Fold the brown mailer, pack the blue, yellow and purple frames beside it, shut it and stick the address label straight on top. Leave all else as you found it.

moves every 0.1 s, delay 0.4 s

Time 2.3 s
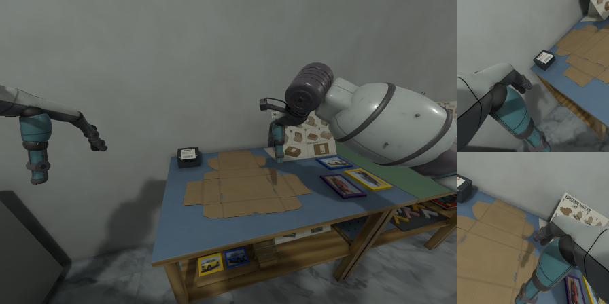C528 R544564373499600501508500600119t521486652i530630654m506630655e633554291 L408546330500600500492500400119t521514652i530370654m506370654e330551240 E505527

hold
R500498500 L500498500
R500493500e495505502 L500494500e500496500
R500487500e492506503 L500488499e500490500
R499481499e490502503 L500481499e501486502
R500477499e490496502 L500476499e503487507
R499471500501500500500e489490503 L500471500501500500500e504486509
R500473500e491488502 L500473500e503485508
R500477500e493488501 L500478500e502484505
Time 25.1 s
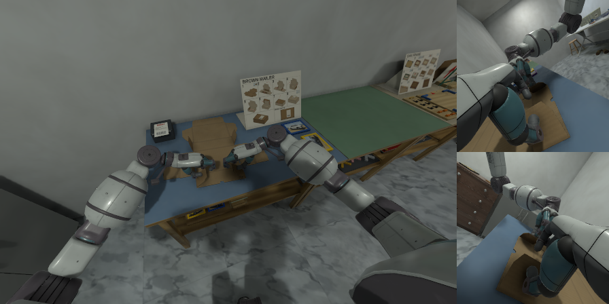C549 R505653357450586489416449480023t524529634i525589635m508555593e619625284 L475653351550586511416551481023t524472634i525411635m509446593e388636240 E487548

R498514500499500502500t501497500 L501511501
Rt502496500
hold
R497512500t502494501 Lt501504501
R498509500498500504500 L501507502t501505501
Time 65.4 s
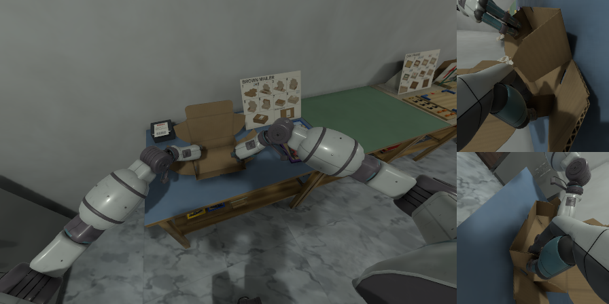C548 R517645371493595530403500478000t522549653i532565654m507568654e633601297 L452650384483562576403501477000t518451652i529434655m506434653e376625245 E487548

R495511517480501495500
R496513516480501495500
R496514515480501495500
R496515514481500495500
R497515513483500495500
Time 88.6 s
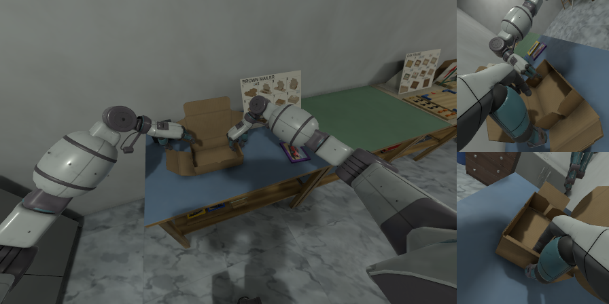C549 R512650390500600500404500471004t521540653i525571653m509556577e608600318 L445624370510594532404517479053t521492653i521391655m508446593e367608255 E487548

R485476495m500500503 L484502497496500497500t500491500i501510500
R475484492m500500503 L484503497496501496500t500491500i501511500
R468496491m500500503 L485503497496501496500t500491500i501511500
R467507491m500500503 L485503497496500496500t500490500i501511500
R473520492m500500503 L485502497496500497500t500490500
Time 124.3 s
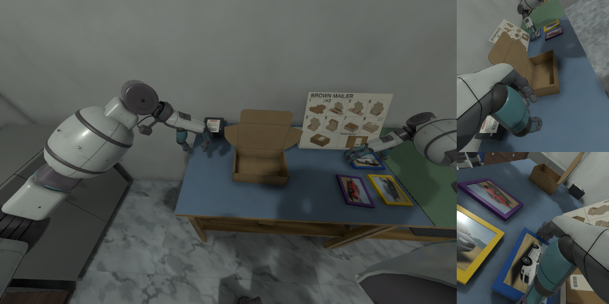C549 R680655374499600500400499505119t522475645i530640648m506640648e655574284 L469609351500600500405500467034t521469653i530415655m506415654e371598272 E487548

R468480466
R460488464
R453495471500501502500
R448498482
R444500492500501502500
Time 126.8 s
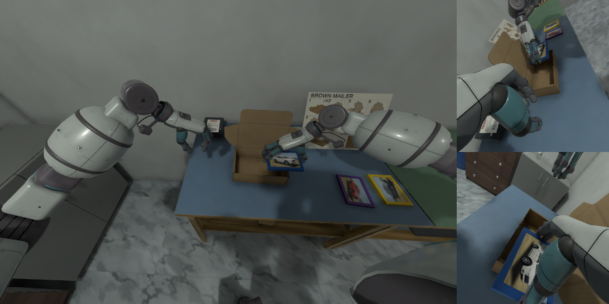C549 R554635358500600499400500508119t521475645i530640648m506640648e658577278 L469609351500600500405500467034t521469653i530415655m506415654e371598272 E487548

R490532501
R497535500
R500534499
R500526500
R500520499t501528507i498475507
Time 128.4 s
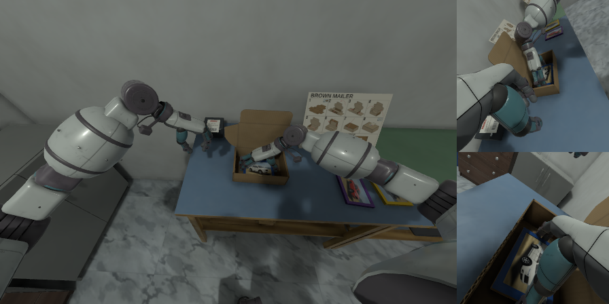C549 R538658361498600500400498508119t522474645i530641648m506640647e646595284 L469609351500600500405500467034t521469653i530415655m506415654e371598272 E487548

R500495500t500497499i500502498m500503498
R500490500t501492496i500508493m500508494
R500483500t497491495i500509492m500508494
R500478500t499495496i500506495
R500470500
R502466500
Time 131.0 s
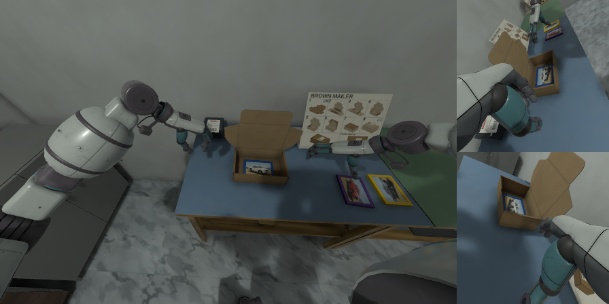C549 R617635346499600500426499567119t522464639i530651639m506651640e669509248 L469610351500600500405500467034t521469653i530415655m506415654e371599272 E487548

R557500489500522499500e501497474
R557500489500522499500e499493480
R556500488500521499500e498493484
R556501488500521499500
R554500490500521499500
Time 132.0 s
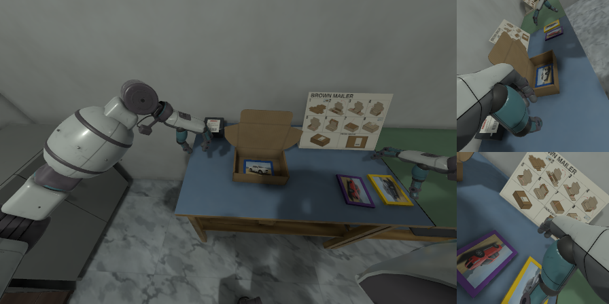C549 R674635335499600501494499600119t522464639i530651639m506651640e669502228 L469609351500600500405500467034t521469653i530415655m506415654e371598272 E487548

R500500500500500499500
hold
hold
R499505501t500500501m500501500
R499511501t500502501i500498501m500499500
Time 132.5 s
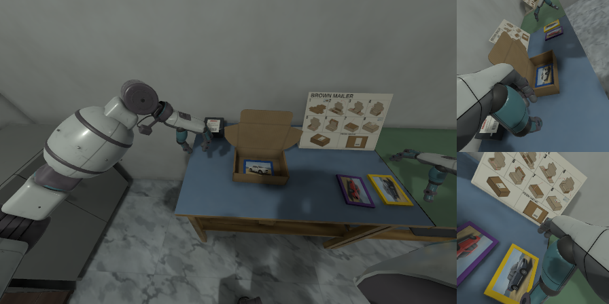C549 R683635333500600501506499600119t521464639i530651639m506651640e668500229 L469609351500600500405500467034t521469653i530415655m506415654e371598272 E487548

R498521501500499500500t500500501i500499501m500499501
R498529501t500501501i500498501
R498535501t500505503i499497502m500498501
R499537500t500500499i499500500m500500501
R499534500t500501500i500499500
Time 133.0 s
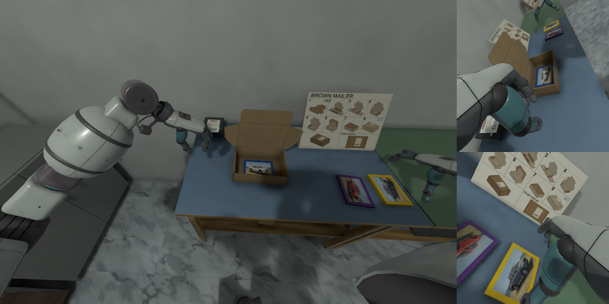C549 R683639333500600501506499600119t521465640i530650640m506651640e669503230 L469609351500600500405500467034t521469653i530415655m506415654e372598272 E487548

R499529500t500498498i500502499
R500521500
R500515500500499500500
R500509500
R500505499
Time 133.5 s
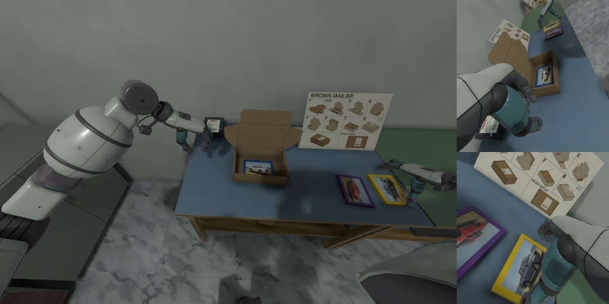C549 R682655333500600501505499600119t522467640i530648640m506650641e672516234 L469609351500600500405500467034t521469653i530415655m506415654e371598272 E487548

R500502499
hold
hold
Rt500501501i500496503m500496503
Rt500505503i500493506m500492506
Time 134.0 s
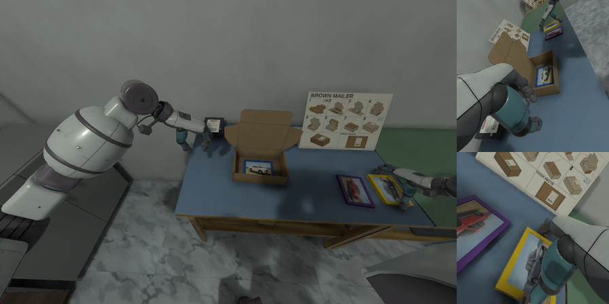C549 R682660333500600501505499600119t521466639i530650640m506651641e673521234 L469609351500600500405500467034t521469653i530415655m506415654e371598272 E487548

Rt500508505i500490508m500489508
Rt500509505i500489507m500486508
Rt500506504i500493504m500491505
Rt500494497i500499500m500489504
Rt500492495m500489504
hold
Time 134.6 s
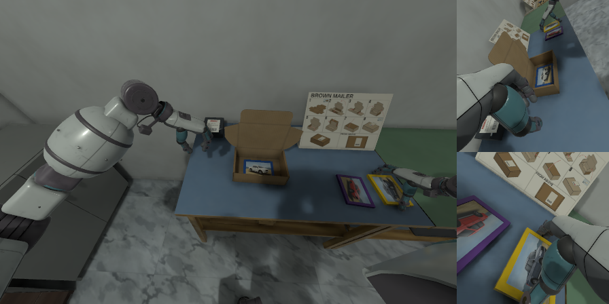C549 R683660334500600502505498600119t521471643i530643646m506648646e673521233 L469609351500600500405500467034t521469653i530415655m506415654e372598272 E487548

hold
Rm500489505
Rt500505503i500495502m500492502
Rt500516508i500487504m500488502
Rt501526511i500480506m501483502
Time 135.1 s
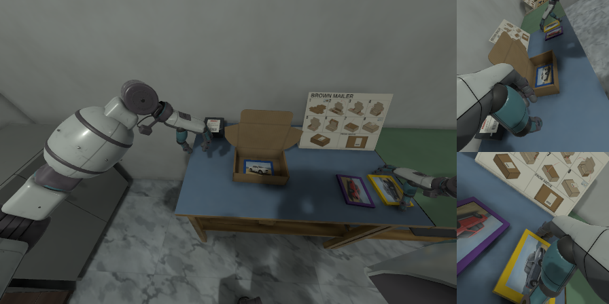C549 R682659334500600504505496600119t521464639i530641647m506645648e674521232 L469609351500600500405500467034t521469653i530415655m506415654e372598272 E487548

Rt501527510i500480505m501482503
Rt501526509i499478506m500484504
Rt501526508i499475507m500485505
hold
hold
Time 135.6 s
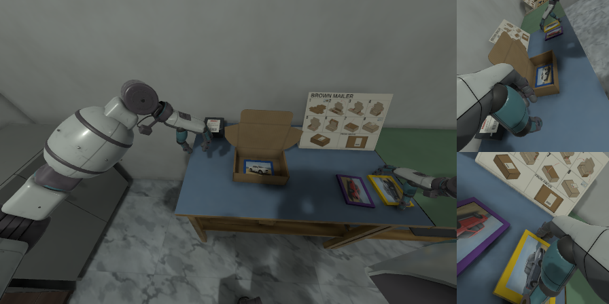C549 R682659334500600504505496600119t521472644i530637648m506640648e674521232 L469609351500600500405500467034t521469653i530415655m506415654e372598272 E487548

hold
hold
hold
hold
Rt500524507i498473507m500485503
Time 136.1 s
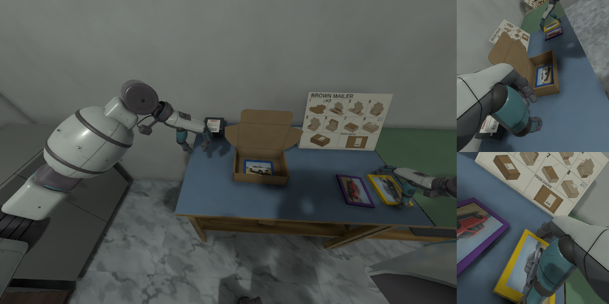C549 R682659334501600504505496600119t522473645i530638649m506639650e674521232 L469609351500600500405500467034t521469653i530415655m506415654e372598272 E487548

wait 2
R502502498
R502496498
R502485498
R501473499
R497463500
R492460501499497500500
R480465504500492500500t498524507m501487503
R468475507500487500500
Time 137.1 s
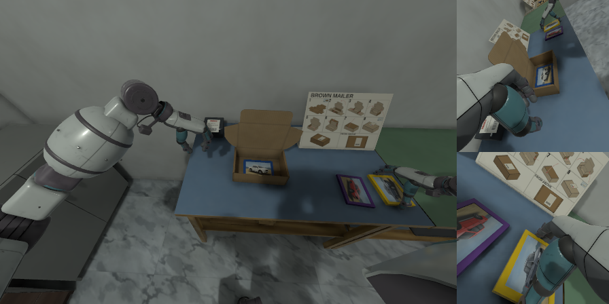C549 R682655333500600502505498600119t523473645i530637649m505637650e672515232 L469609351500600500405500467034t521469653i530415655m506415654e371598272 E487548

R455486509500483501500e500499496
R449492511499480501500t497524507e502506500
R444495512500478501500e503511503
R443496511500478501500e504514504
R443495511500478501500
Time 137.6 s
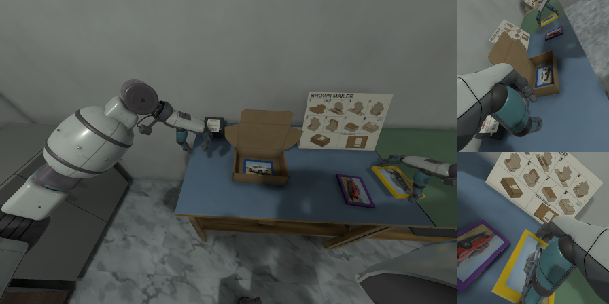C549 R673639335501600502492499600119t523472645i530637649m505637651e670505229 L469609351500600500405500467034t521469653i530415655m506415654e371598272 E487548

R444494512500478501500
R444495512500478501500
R444496512500479501500
R443497511499479501500t497523506i499473506m501487502
R443498512499478500500
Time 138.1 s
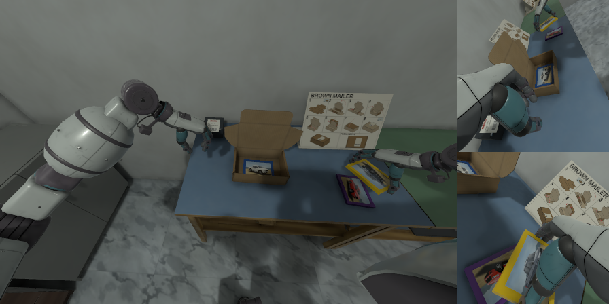C549 R645637341500600501455499589119t522472645i530637649m505637651e671511233 L469609351500600500405500467034t521469653i530415655m506415654e371598272 E487548

R444499512500478500500
R444500511500478501500
R444500511500479501500
R443499512500479501500
R443499512500479501500
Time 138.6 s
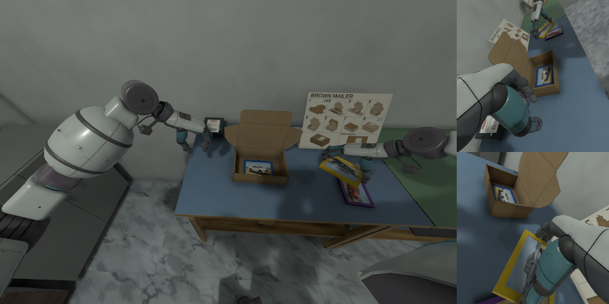C549 R616635346500600501425500566119t522473645i530637649m506637651e673522244 L469609351500600500405500467034t521469653i530415655m506415654e371598272 E487548

R444500511500478501500
R444500511500479500500
R443500511499482500500
R443500511499487500500
R443500510500492500500
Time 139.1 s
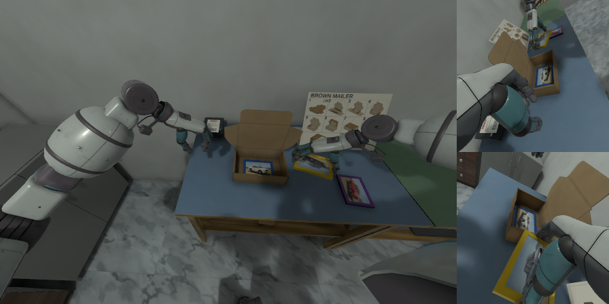C549 R588635352499600501406499533119t522473645i530637649m506637651e670541261 L469609351500600500405500467034t521469653i530415655m506415654e371598272 E487548

R444501509t497521506i499472506
R446502508e478528532
R452507508e478524530
R460513507e480521525
R473521504
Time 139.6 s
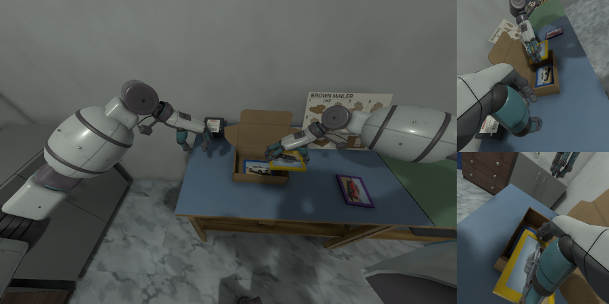C549 R559635357499600500400499509119t522473645i530637649m506637651e661562280 L469609351500600500405500467034t521469653i530415655m506415654e371598272 E487548

R485527502
R494532500
R498531500
R501525499
R501517499
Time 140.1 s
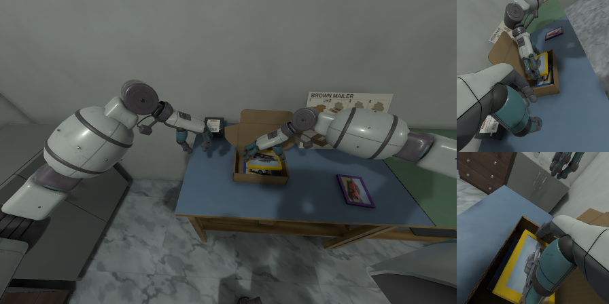C549 R539643360499600499400499510119t521472644i530637649m506637651e652573291 L469609351500600500405500467034t521469653i530415655m506415654e372598272 E487548

R500510500
R500506500t499521506i499471506
hold
R501504500500499499500
hold
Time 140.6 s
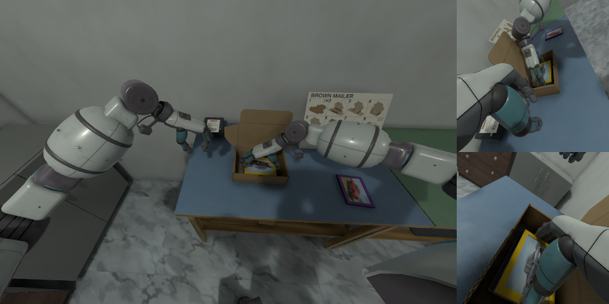C549 R538654360499600500400499510119t521472644i530637649m506637651e650577291 L469609351500600500405500467034t521469653i530415655m506415654e371598272 E487548

hold
R500503499
Rt500511504i499486504m500494501
Rt500501500i500500501m500500501
Rt500499500i500501500m500501500
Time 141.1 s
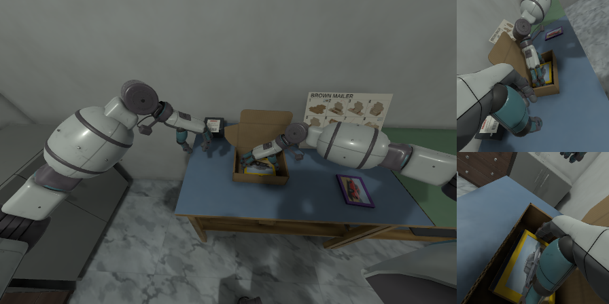C549 R538654361497600501400497509119t522472644i530637649m506637651e650578291 L469609351500600500405500467034t521469653i530415655m506415654e371598272 E487548

Rt499499499i500499500
R500501500t499498499i500498500m500500499
R500500500t497499499i500499500m500500499
R500497500t501496496i500504496m500504495
R500494500t499493495i500510492m500511491
R500488500t499492493i500512490m500512490
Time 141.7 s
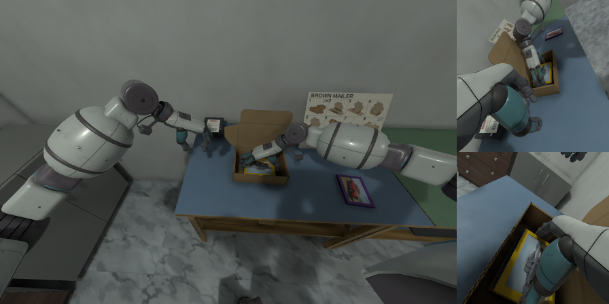C549 R538655361498600501400498509119t523470644i530640648m506639650e650578291 L469609351500600500405500467034t521469653i530415655m506415654e371598272 E487548

R500483500t499495497i500508494m500508494
R501476500t500501500m500503498
R502470500
R508468499e508482496
R518470497
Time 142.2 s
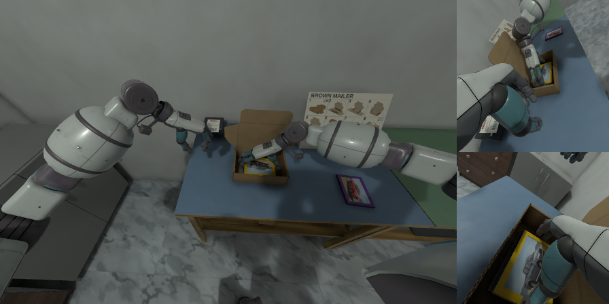C549 R538652360499600500400499509119t521462637i530650640m506650641e650576291 L469609351500600500405500467034t521469653i530415655m506415654e371598272 E487548

R532477494
R545487492
R553493491499501500500
R556498491499503500500
R555500489499508500500
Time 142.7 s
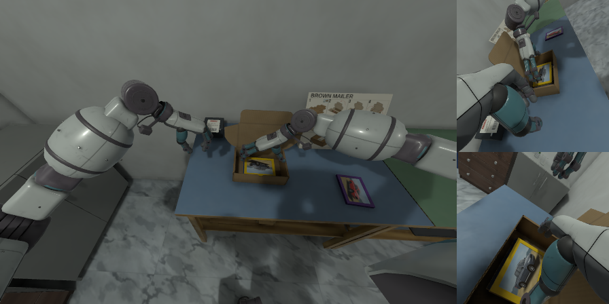C549 R543638360499600501400499509119t521464639i530651639m506652640e656568287 L469609351500600500405500467034t521469653i530415655m506415654e372599272 E487548

R554500488500515500500
R553500486500523500500
R553500484500529500500
R553500483500532500500e511448455
R553500483500533500500e507448457
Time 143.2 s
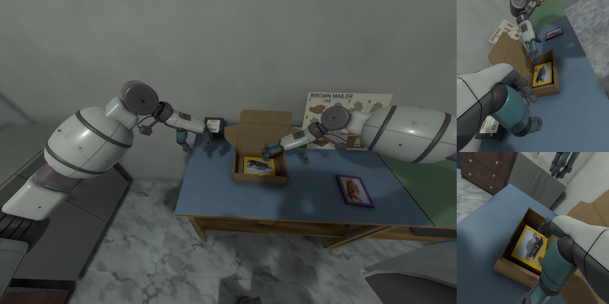C549 R570635355499600500401499516119t521464639i530651639m506652640e667551269 L469610351500600500405500467034t521469653i530415655m506415654e371599272 E487548

R550500484500532500500e502452464
R546500485500530499500e498455473
R543502486500527499500e497463477
R540499487501525499500e498476474
R540500487501525500500e501490468
